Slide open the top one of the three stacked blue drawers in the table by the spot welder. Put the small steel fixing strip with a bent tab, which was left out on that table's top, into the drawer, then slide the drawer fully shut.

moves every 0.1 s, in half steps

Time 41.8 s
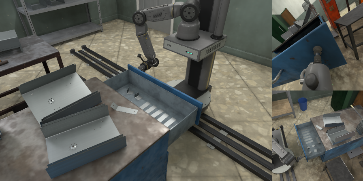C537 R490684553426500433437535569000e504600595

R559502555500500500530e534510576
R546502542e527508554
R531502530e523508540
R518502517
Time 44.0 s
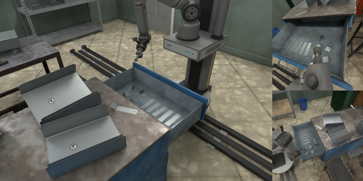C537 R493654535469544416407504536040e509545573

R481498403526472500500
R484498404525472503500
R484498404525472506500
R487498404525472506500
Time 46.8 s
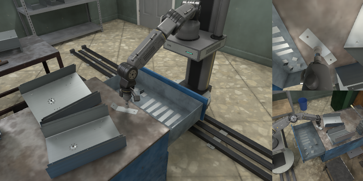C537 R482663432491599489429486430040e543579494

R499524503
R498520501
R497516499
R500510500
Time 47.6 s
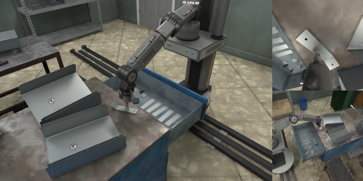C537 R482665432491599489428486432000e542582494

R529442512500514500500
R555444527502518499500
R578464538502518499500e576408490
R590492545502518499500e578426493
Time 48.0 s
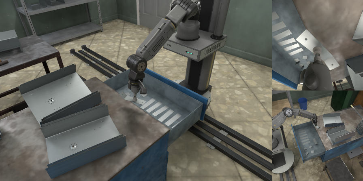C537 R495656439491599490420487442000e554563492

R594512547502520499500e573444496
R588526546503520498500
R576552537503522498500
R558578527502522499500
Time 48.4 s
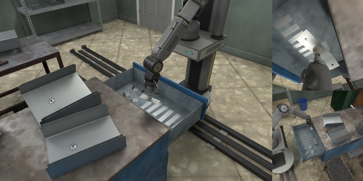C537 R511662447491599493412488453000e567555491

R534594516502520499500
R515602509501518497500
R505606504499518498500
R501606502500516500500
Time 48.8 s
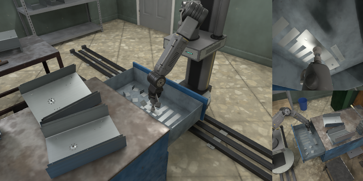C537 R516687450491600496406490468000e566570487

R500598500500512500500
R500586500500508500500
R500570500498504501500
R500554500498502501500
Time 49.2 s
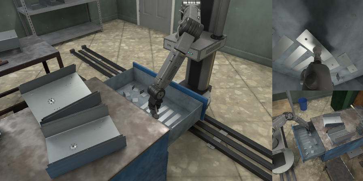C537 R516705450491600496404490473000e564587486

R500528500
R500508500
hold
hold
R500508500
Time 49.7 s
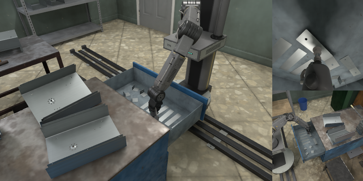C537 R516707450491599496404490474000e563590486

R500516500
R499514498
R500510500500500500530
hold
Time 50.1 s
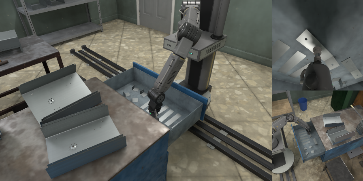C537 R516710449491600496404490474000e563593487

hold
R500502500
hold
hold
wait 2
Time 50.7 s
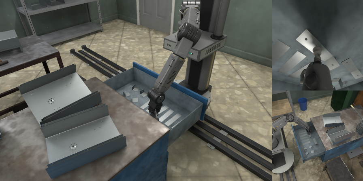C537 R516710449491600496404490474040e563593487

R503478501498496504500
R507450503498492508500
R510424505498488511500
R512408504497484514500
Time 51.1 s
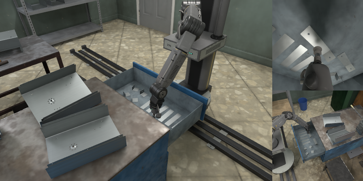C537 R517701450486599494406485468040e566582486

R513398506497484514500
R516398506497486514500
R521398508497484514500
R530402510498482515500
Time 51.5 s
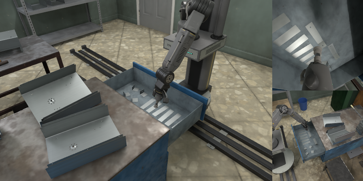C537 R521678451476596488413474458040e574559489

R544410513497482518500
R558422517496478519500
R576448523495476522500
R589474529495478522500
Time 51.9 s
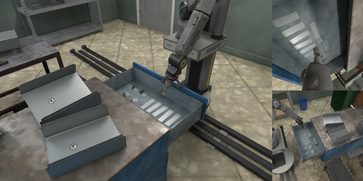C537 R531662455467592481424462447040e587543496

R593488538496480519500
R589492550496482517500
R587494559496484517500
R584496565496484517500
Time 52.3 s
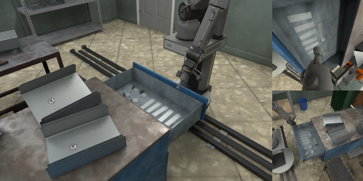C537 R551659464457586472439450439040e602537503

R581498567497484514500
R576504568496482517500
R567528561496480519500
R554554551494478520500
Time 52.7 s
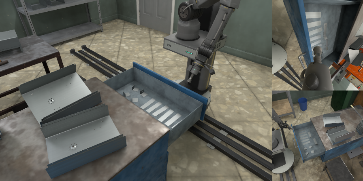C537 R571661480451578462457440432040e617538508

R530578528496480519500e567600474
R511586510496482517500e552612470
R500572500498486511500e530594476
R496548498497492507500
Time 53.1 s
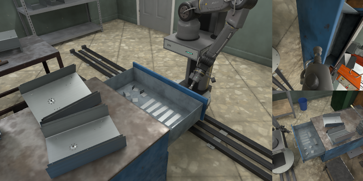C537 R574678484447570452475434430040e628560503

R499524498
R500508500
hold
hold
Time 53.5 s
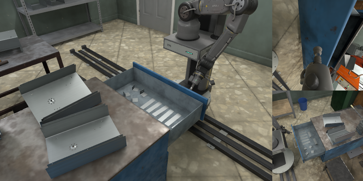C537 R574681484447569451476433430040e628564502

R488500489
R477500479
R471500473499500503500
R467500471
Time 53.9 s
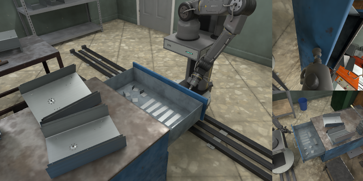C537 R570681480446569451477432430040e626564500

R453498456497500502500
R439500441497500502500e460508474
R428500435497500502500e457514473
R422500429497500502500
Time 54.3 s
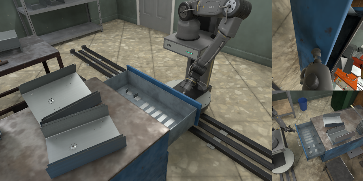C537 R559681470446567450478431431040e618566495

R417500425496500505500
R417500425496500505500
R418498427496500505500
R418498427e447524479
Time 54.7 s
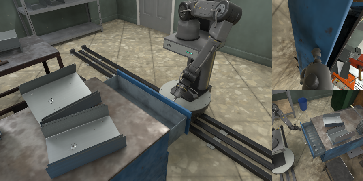C537 R540681453443564448481428433040e606570489

R417498425497500502500
R418500427495500503500
R419498428496500505500
R423498431498500504500
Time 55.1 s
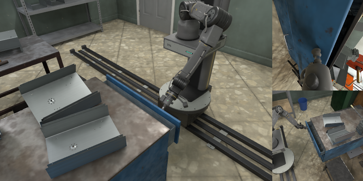C537 R523681438441561446483426435040e594576486

R433498439497500502500e457532492
R445500450497500502500e466528495
R460500464e472522497
R472498475
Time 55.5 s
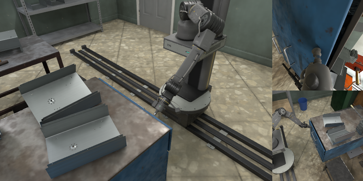C537 R513681428441559445484425436040e587581484

R484498486
R489498490
hold
R494500494
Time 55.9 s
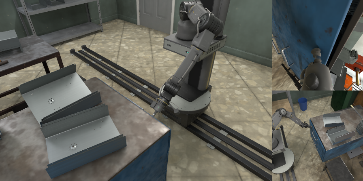C537 R512681427441559445484425436040e585582484

R494500494
R494500494
R494500494
hold
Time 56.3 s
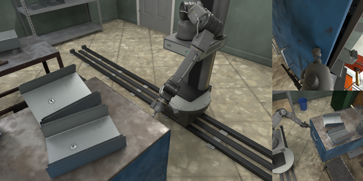C537 R511681427441559445484425436040e585583484

R494498494
R492498495
R491500494
R490500492
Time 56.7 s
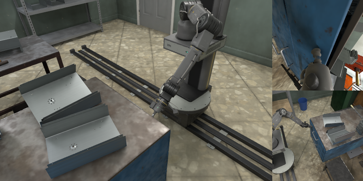C537 R511681426441559445484425436040e584583484

hold
hold
R509496506
R528490525
R548476543
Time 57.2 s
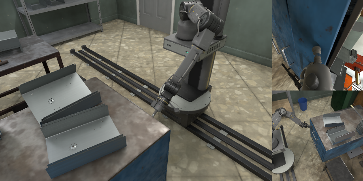C537 R514680429441559445484425436040e586580484

R560462554e552440512
R563452555e560440516
R555448550e553438521
R542456540e536446520
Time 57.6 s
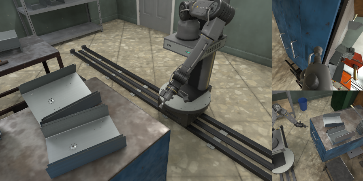C537 R526670440441559445484425436040e597567488

R529470527
R515484512
hold
hold
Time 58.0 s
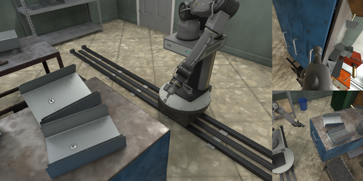C537 R530666444441559445484425436040e600562490

hold
hold
hold
hold
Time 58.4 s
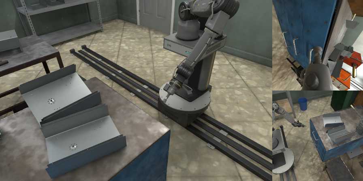C537 R530666444441559445484425436040e601562490

hold
hold
hold
hold
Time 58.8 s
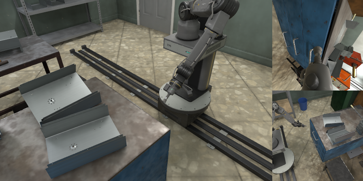C537 R530666444441559445484425436040e601562490

done
